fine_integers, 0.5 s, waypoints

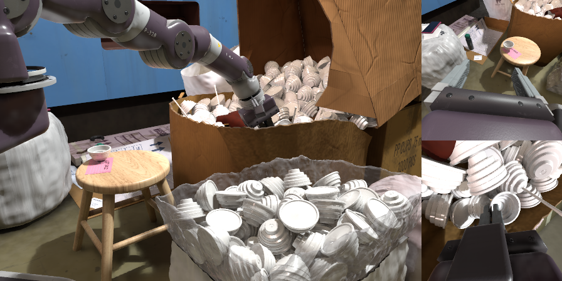R 608 -543 84, 19 -43 -88, 34 -82 47, 8. L 363 225 217, 84 -28 -47, -39 -90 -17, 94. Camera -319 -524 392, 93 16 -32, 16 -99 -2
60806,-54348,8356,26104,5205,1395,838,36301,22491,21694,25522,-6667,15855,9400

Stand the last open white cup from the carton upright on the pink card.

60582,-53983,10107,26154,5198,1359,0,36313,22490,21678,25516,-6669,15866,9400
